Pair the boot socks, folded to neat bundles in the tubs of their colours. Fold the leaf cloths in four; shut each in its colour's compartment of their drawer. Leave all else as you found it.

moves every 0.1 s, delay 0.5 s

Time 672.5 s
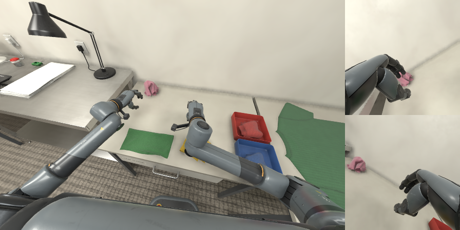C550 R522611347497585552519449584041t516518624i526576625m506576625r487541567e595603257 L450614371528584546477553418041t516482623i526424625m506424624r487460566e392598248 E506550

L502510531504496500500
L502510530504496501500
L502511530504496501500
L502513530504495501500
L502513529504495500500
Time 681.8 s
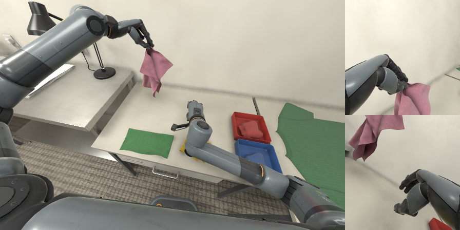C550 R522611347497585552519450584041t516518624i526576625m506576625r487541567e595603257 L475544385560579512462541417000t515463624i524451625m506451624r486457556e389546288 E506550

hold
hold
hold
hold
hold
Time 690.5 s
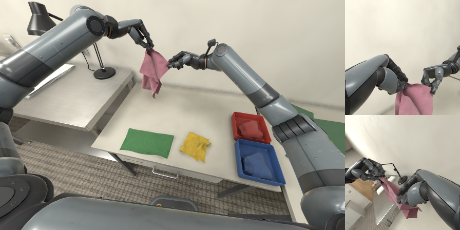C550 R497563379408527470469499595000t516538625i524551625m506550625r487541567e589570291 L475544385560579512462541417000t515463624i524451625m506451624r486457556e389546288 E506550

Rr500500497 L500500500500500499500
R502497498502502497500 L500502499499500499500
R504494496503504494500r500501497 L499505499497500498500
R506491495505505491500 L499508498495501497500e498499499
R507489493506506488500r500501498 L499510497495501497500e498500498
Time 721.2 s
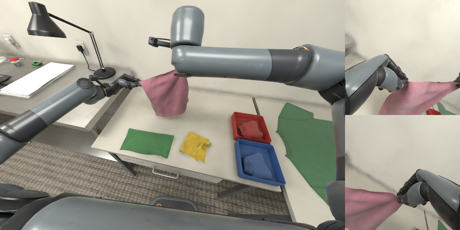C550 R510558363500597525525476594000t516539624i524550625m506547624r486543557e589528294 L458582371598522500500503400000t516460624i524449625m506451625r486457556e378569262 E506550

R499511492500498501500 L498495495506501514500
R499510491500499501500 L498495494506499514500
R500510491 L498496492506498515500
R500510491500499501500 L499496492507498515500
R500510491 L499496492507499515500
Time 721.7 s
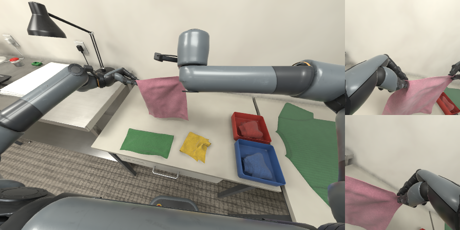C550 R511565359495596526521475594000t516539624i524550625m506547624r486543557e594532292 L455580370589543488482509402000t516460624i524449625m506451625r486457556e379565266 E506550

R499509491500499501500 L499497491506499515500
R499508491501499501500e502502498 L499497490506498515500
R499508490e503501498 L499498490505497515500
R499506489501499501500e505502497 L499498489505496515500
R499506488500499502500 L499499487506496515500m500510495
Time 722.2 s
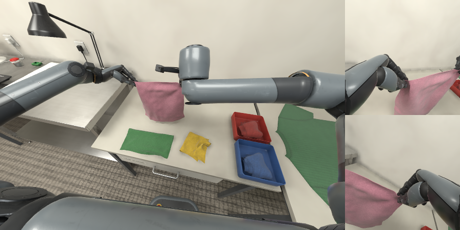C550 R510571354493596526520475595000t516539624i524550625m506547624r486543557e596535291 L453579367574567496481516403000t516460624i524449625m506452625r486457556e376552263 E506550

R499506488500499502500 L499499485506496515500
R499505488501499501500 L500499484505496514500
R499504489 L500499485505497513500
R498504489501499501500 L500500486505497511500
R498503492 L500501489504498509500
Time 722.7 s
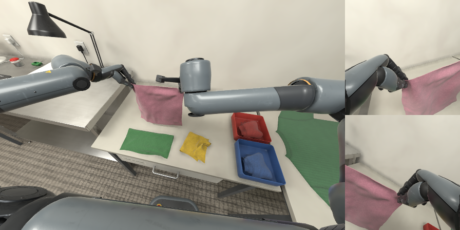C550 R510575349491596528519474595000t516539624i524550625m506547624r486543557e598537290 L451578362552585507481520404000t516460624i524449625m506452625r486457556e375534258 E506550

R499502494 L500500493502498506500
L500500497501499503500
L500500499
hold
hold
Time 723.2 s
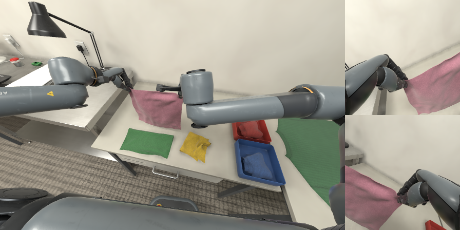C550 R509578343488595529518474595000t516539624i524550625m506547624r486543557e600539288 L450578354530594519482525405000t516460624i524449625m506452625r486457556e380517251 E506550

hold
hold
hold
hold
hold
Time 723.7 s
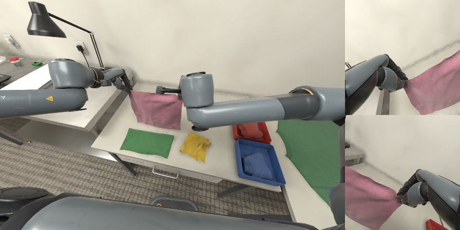C550 R509578342488595529518474595000t516539624i524550625m506547624r486543557e600539288 L450578353526594520482526405000t516460624i524449625m506452625r486457556e381515250 E506550

hold
hold
hold
hold
hold
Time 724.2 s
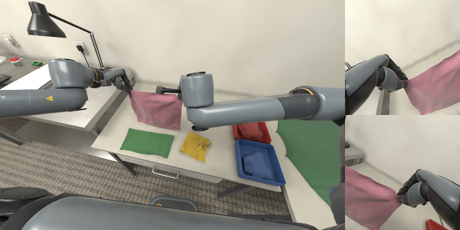C550 R509578342488595529518474595000t516539624i524550625m506547624r486543557e600539288 L450578353526594520482526405000t516460624i524449625m506452625r486457556e381515250 E506550

hold
hold
R500505500501501500500 L500503501
R501510501 L500506502501500500500
R501515503501502500500 L499509505
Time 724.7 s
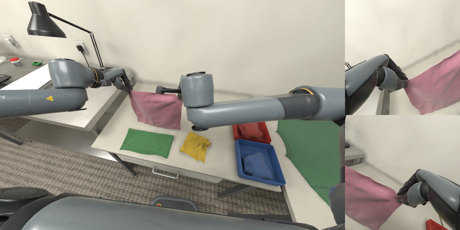C550 R509578342488595529518474595000t516539624i524550625m506547624r486543557e600539288 L450578353526594520482526405000t516460624i524449625m506452625r486457556e381515250 E506550

R501517506502504500500e496505504 L499511508502500500500
R501516507502504499500e493504505 L500510509502501500500
R502513508501503499500e496508504 L500509510502501500500
R503511510501502500500e498507501 L501508512
R503509512501502500500 L501508513
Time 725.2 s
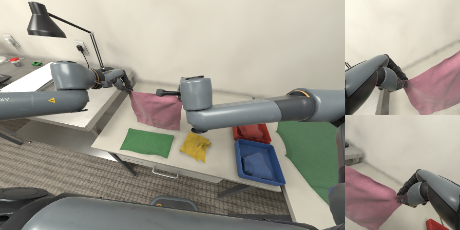C550 R509580342488595530519472594000t516539624i524550625m506547624r486543557e600541289 L450579354526594521482526405000t516460624i524449625m506452625r486457556e380517251 E506550

R503507515501502500500 L502506515501500500500
R503505517 L502505517
R503506519501501500500 L503505518
R503505519 L503505518501500500500
R503506517501501500500 L503506517
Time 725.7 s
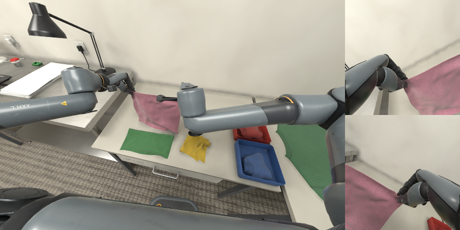C550 R510588347491594533524470592000t516539624i524550625m506547624r486543557e598544290 L450585359526594523481529406000t516460624i524449625m506452625r486457556e376531256 E506550

R503506516e497501502 L503507516
R503507515e496500503 L503507516501500500500
R503508515 L503508515
R503509515501500500500 L502509515501500500500
R503509515 L502508515
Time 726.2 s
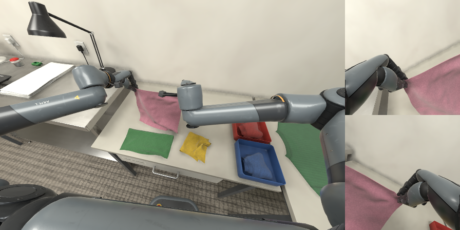C550 R511591356492594534526469591000t516539624i524550625m506547624r486543557e596546291 L452588369526593524481530406000t516460624i524449625m506452625r486457556e376546264 E506550

R503509514 L503509515501500500500
R503509513 L503509514
R502509512501500500500 L502509513
R502508511 L502507511
R502506509 L502505508501500500500
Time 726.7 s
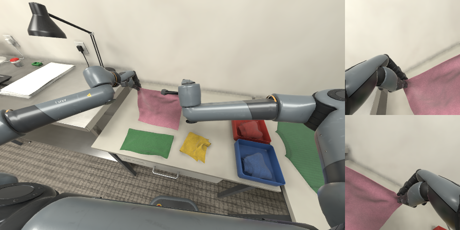C550 R513596365492593535526468591000t516539624i524550625m506547624r486543557e595548292 L453593377527593525481531407000t516460624i524449625m506452625r486457556e379555271 E506550

R501504506 L501505506
R501502503
hold
hold
hold
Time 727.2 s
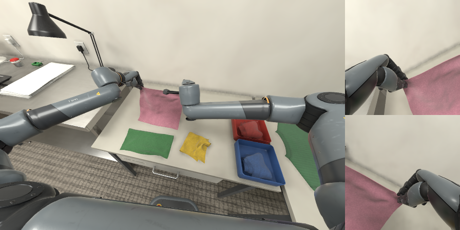C550 R514601372492593536526467591000t516539624i524550625m506547624r486543557e593551293 L455597384527593526481531407000t516460624i524449625m506452625r486457556e382562276 E506550

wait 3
R500503503e496498503 L500503504501500500500
R499507506501501499500 L501507508
R499511509 L501512512501501500500
R499514511502500499500 L500514515502502499500
R500515511 L500516515
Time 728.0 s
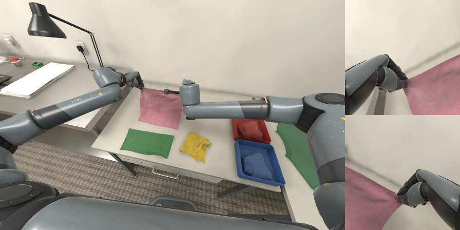C550 R514602373492593536526467591000t516539624i524550625m506547624r486543557e593552294 L455598385527593526481532407000t516460624i524449625m506452625r486457556e383563277 E506550

R500516510502500500500 L501516513502501500500
R500516510502501500500 L501516512503501500500
R500516510502501499500 L500517512503501500500
R500518511503500499500e491509503 L500519512503501499500
R500521510503500499500e492509502 L500520512503501499500
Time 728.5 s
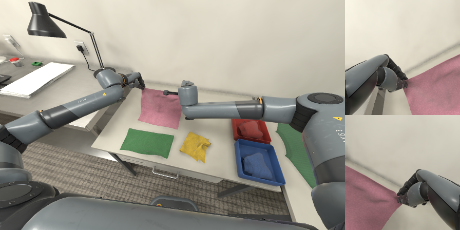C550 R514606377494592538527465590000t516539624i524550625m506547624r486543557e590553295 L455603390528592527479533408000t516460624i524450625m506452625r486457556e386567280 E506550

R501520509503500499500e492511501 L501521511503500499500
R500518506504500500500e493512500 L501519508504500499500
R500512500504500499500 L499513501504500499500
R498506492504500499500 L497506493504500499500
R496501484505500499500 L496502483505500499500
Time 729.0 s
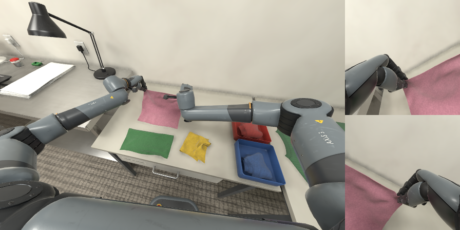C550 R514615383495591541527462588000t516539624i524550625m506547624r486543557e586559296 L455612398529591531478537410000t516460624i524450625m506452625r486457556e391573283 E506550

R494500477505500499500 L494501476505499499500
R494502477504500499500 L494503476504499499500
R496506481504500499500e501505498 L496506480504500499500
R497511484504500499500e498506499 L497512483504501499500
R496514486503500499500 L496516484503500499500
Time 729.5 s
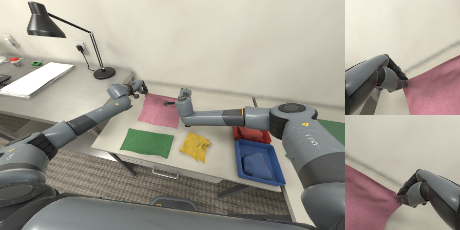C550 R514623384497588547526456586000t516539624i524550625m506547624r486543557e583564296 L455620400531588536478543413000t516460624i524450625m506452625r486457556e394581281 E506550

R496515486502500499500 L496517484503500499500
R497514486503500499500 L496516484503500500500
R496514485503500499500 L496515484503500500500
R496515485502500499500 L496516485503500499500
R496515485502500499500 L496516486
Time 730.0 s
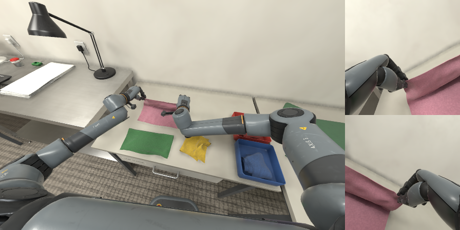C550 R511625374498584554525448582000t516539624i524550625m506547624r486543557e584567295 L452623389532584543479551416000t515460624i524450625m506452625r486457556e392590268 E506550

R496514485502500499500e495508499 L496516485502500499500
R497513486502500499500 L497515485502500499500
R497513486 L497515485
R497513486501500500500 L497513486501500500500
R497511488 L497512487501500500500
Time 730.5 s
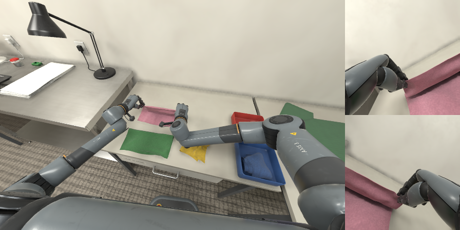C550 R509633366500582558524444579000t516539624i524550625m506547624r486543557e582573293 L450631381533581548480555419000t515460624i524450625m506452625r486457556e395599256 E506550

R498508491 L498509491
R499506494 L499507494
R499503497 L500504496
hold
R500500499501500500500
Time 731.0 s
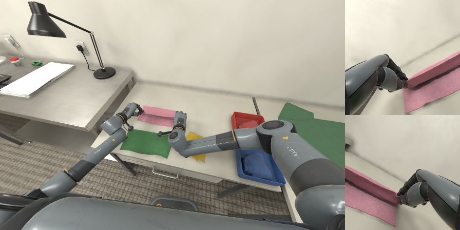C550 R507640359501580560523441578000t516539624i524549625m506547624r486543557e580578292 L448639373534580550481558421000t515461624i524450625m506452625r486457556e398604247 E506550

hold
hold
hold
hold
R499501498 L499501498502500500500
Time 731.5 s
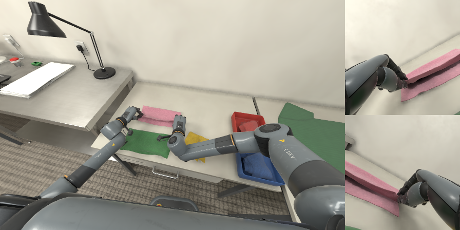C550 R507642356501580560524441577000t516539624i524549625m506547624r486543557e580580291 L448642369534580550481558421000t515461624i524450625m506452625r486457556e399606243 E506550

R498502497 L497503496
R498503496500500499500 L497504494502500500500
R498503496501500499500 L497504494503500499500
R498503495e496501501 L497504495503501499500
R498503496 L498503495502501500500
R498501498 L499502497501500500500
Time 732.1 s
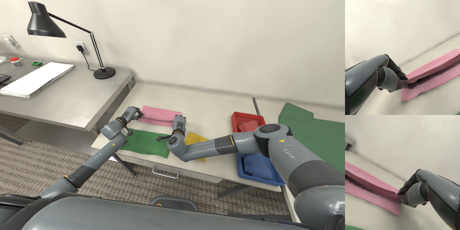C550 R506643355501579561524441577000t516539624i524549625m506547624r486543557e579581291 L448642369534579551481559422000t515461624i524450625m506452625r486457556e400606243 E506550

hold
hold
hold
hold
hold
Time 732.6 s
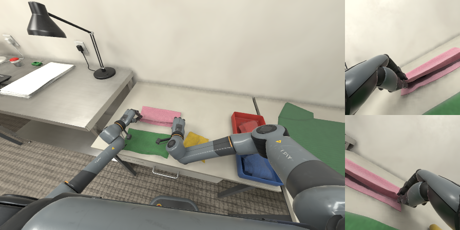C550 R505644353501579562523440576000t516539624i524549625m506547624r486543557e578582291 L446644367535577554480562424000t515461625i524450625m506452625r486457556e402607239 E506550

R500500498501500500500 L499500499501500500500
R500501496 L498500498
R499501495501500500500 L498501497501500500500
R499500495502500500500 L499501497
L499501498501500500500
R500500499 L500500499
hold
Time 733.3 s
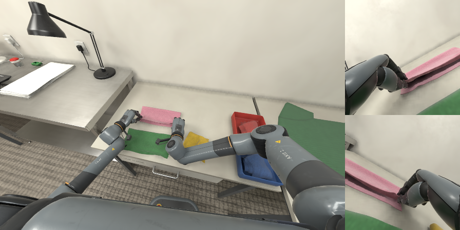C550 R505644353501578562523439576000t516539624i524549625m506547624r486543557e578582290 L446644366535576555481563425000t515461625i524450625m506452625r486457556e402608238 E506550

hold
R500499500t503522492m500492496 Lm500509495
R500499500500500499500t503518494i499492497m500495497r500499502 L501499501500500499500t503482494i499508497m500506497r500501502
R501498501t501505497i500502499m500505499r500499505 L501498501t502494497i500499499m500497499r500501505
R501498501501500500500t501503499i500502500m500505501r500497507 L501498501501500499500t501497499i500497500m500496500r500500507
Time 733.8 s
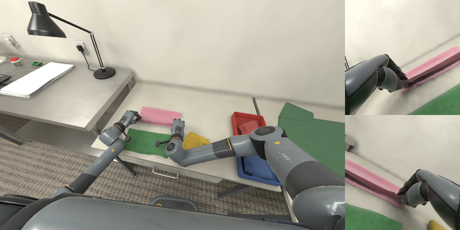C550 R505645351501577564523438575000t516539624i524549625m506547624r486543557e577583290 L445645365535575556481564426000t515461625i524450625m506452625r486457556e403608237 E506550

R501498501501500500500t501496499i501510501m500510501r500498507 Lt501503499i501493499m500490500r500500507
Rt501490499i501515500m500515501r500499505 L500499500t502508499i501484500m500485500r500501505
Rt501488499i501515499m500515500 Lt502511498i502483498m500485499r500502504
Rt500493500i501506499m500507500 Lt501508499i501489499m500493500r500501502
Ri500499500m500501500 Lt500503500i500498500
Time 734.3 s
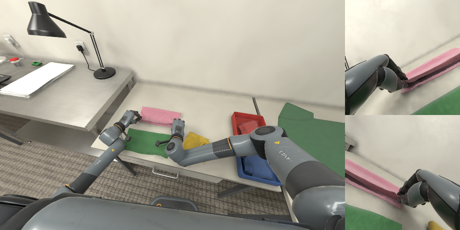C550 R505644351502577564522438575000t516539624i524552625m506550623r487541560e577583290 L446644366536575556481564426000t516462624i524450625m506450624r487459560e403608237 E506550

Rm500498500 Lt499499501i500503501m500502501
hold
hold
hold
R499499498 L500500499
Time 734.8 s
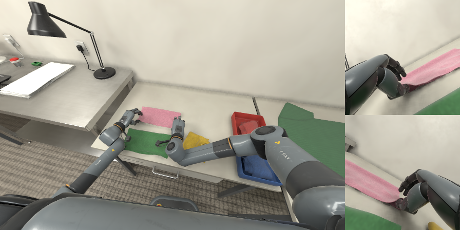C550 R505644352502577564522437574021t517529623i525567624m506566625r487540566e578582290 L446644366536574556482565426021t517471623i525433624m506434624r487460567e403609237 E506550

R499499496 L499500497
R498499494501500500500 L499499494
R498500493 L498499493
R498500492 L498499493
R498500492 L498500493
R498500492e498499501 L498500493
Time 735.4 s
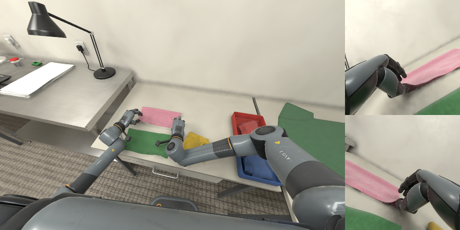C550 R505644351502577564522437574018t517529623i525564625m506564625r487540566e578583290 L446644366536574556482565426018t517470624i525436625m506436625r487460567e403609237 E506550

R498500492 L498499493501501500500
R498499493 L498499493
R498500494 L498500494
R499500495 L499500496
R499500496 L500500497
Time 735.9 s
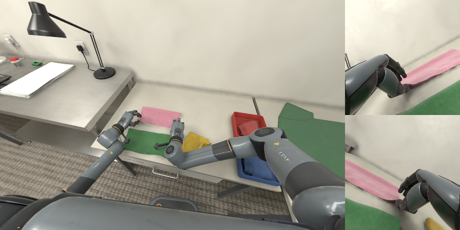C550 R504643348502576565522436574018t517529623i525564625m506564625r487540566e577584289 L445644362536574556482565426018t517470624i525436625m506436625r487460567e403608233 E506550

L500500498
hold
hold
R500493499499500500500 L499492499497502502500t500501500i500499500m500499500
R501485498498499501500t500499500i500501500m500501500 L499484499494505504500t500503500i500497500m500498500
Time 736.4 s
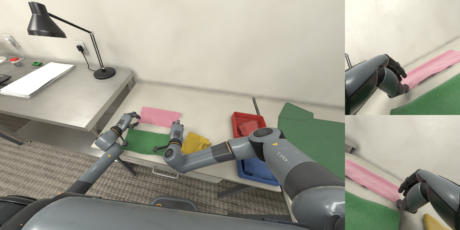C550 R503643344502576565522436574018t517529623i525564625m506564625r487540566e577584289 L444644359536574557481566427018t517470624i525436625m506436625r487460567e402607230 E506550

R501479497496499501500 L500478498492507505500
R502478497495499502500i500502500m500502500e512486503 L501477498490509506500m500498500
R503482497496499501500t500499500 L502482500491512506500t500502500i500499500m500498500
R504488498498498501500t500499500 L503488502493513507500i500498500m500498500
R505492498498498500500 L504492504495514507500t500502500m500498500
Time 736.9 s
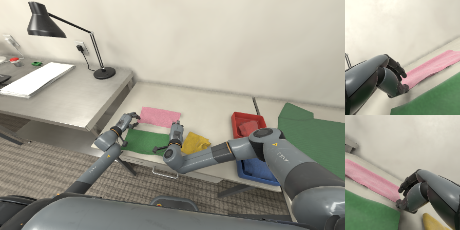C550 R502642343502577564522437574018t517529623i525564625m506564625r487540566e577584289 L443642358536575555480564426018t517470624i525436625m506436625r487460567e400605231 E506550

R506492497499498500500t500499500i500501500m500501500 L507493505496514507500t500502500i500498500m500498500
R506493497499498501500 L509493505496514506500t500502500i500498500m500498500
R507494498499498501500t500499500i500501500 L510494505495515506500t500502500m500498500
R507495498499498500500 L511495506495515507500t500502500i500498500m500498500
R507495497499498500500t500499500i500501500m500501500 L511495508496514507500t500502500m500498500
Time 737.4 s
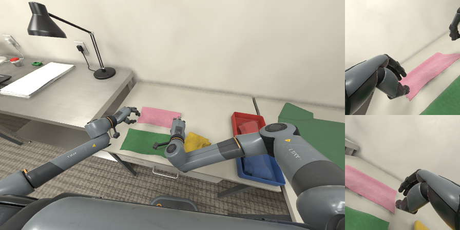C550 R504633342498581559522443579022t517528623i525566625m506566625r487540566e584578290 L444633357535586536459549423025t516474624i525433625m506433625r487460567e379580246 E506550

R508495497499498500500 L513496507496514507500t500502500i500498500e512478532
R508495497498498500500t500499500i500501500m500501500 L514497506496515507500t500502500i500498500m500498500
R508496497498498500500e510490498 L514499505496515507500t500502500
R509496497499498501500t500499500i500501500m500501500 L514499506497515507500t500502500i500498500m500498500
R508496497499498501500 L515500506498515506500i500499500
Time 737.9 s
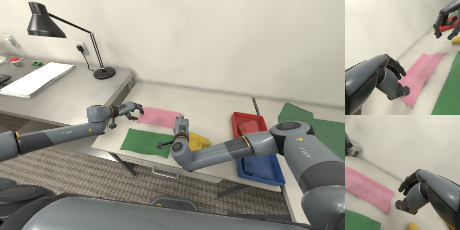C550 R507630340496582557519444581024t517527623i525567625m506567625r487540566e589575289 L449631360532593520434537434030t516476624i526430625m506430625r487460567e377556267 E506550

R508495497499498500500t500499500i500501500m500501500 L517500505499515506500t500502500i500499500
R508495497499498500500t500499500 L519501505500516506500
R507495497499498500500t500498500i500501500m500501500 L520502505501516505500i500499500m500499500
R508496497500498500500t500499500 L520503505501515505500
R509496497500497500500t500499500i500501500m500501500 L520503506500515506500t501501500i500499500m500499500
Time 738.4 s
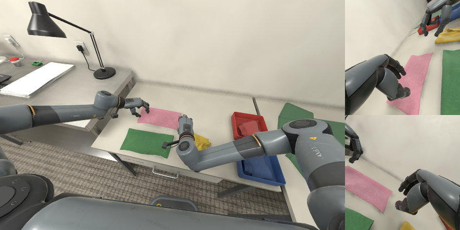C550 R511627339493583555516447583026t517526623i525568625m506568625r487540566e595570287 L456629363523597507415524453035t516479624i526427625m506427625r487460567e385548283 E506550

R510496496499498500500 L520503506500515506500i500499500
R511496495499498500500t500499500i500501500m500501500e513488493 L519505505501515505500t500501500i500499500m500499500
R513496495499498500500e514487491 L517506505501515505500t500501500i500499500
R515495494499498500500t500497500i500502500m500502500e514487489 L514507504500515505500
R517496493499498500500 L511509504501513504500
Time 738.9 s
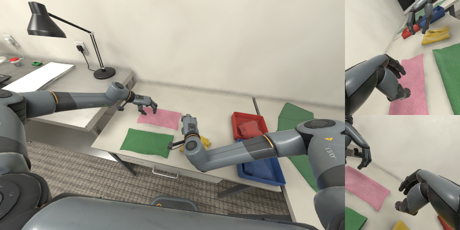C550 R515625337491584553513448584029t517524623i526569625m506570625r487540566e601566284 L465631365514599502403514479039t516481624i526426625m506426625r487460567e395548295 E506550

R519496492500497500500i500502500m500502500 L509511503501510503500
R518497492500497500500t500498500 L506511502500507502500
R514497493500498500500m500501500 L503509501500505502500
R508498496 L501506500
hold
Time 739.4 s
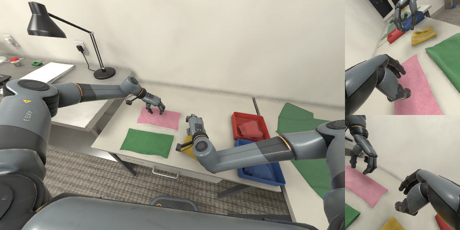C550 R522622334489585552510449586031t517523623i526571625m506571625r487540566e608561279 L475634368504600500400504508041t517482624i526424625m506425625r487460567e408550306 E506550

hold
hold
hold
R500500500
L500500500
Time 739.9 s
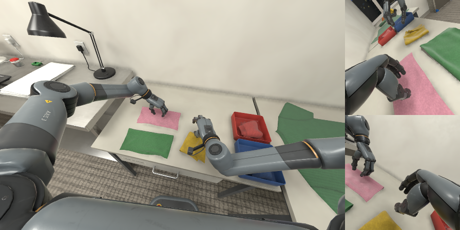C550 R530621331487585551506449586036t516520623i526573625m506573625r487540566e615555272 L477639369500600500402500520041t517482624i526424625m506424625r487460567e415554309 E506550

L500504500
L499509500
L498511501
L499511501500499500500
L499511500
L499511500
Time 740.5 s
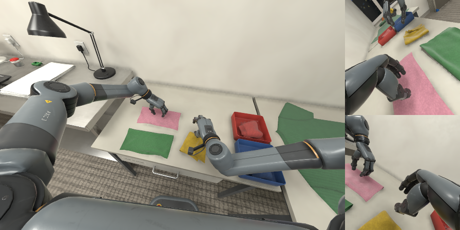C550 R530621331487585551506449586036t516520623i526573625m506573625r487540566e615555271 L477639369500600500402500520041t517482624i526424625m506424625r487460567e415554309 E506550

L499506500
L500502500
hold
hold
hold
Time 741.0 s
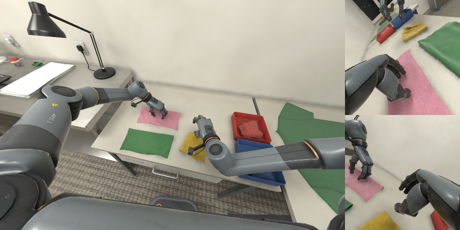C550 R530621331487585551506449586036t516520623i526573625m506573625r487540566e615555271 L477645369500600500402500519041t517482624i526424625m506424625r487460567e417558309 E506550

L500504500
L500507500
L500508500
L500506500
hold
L499506500m500499500
hold
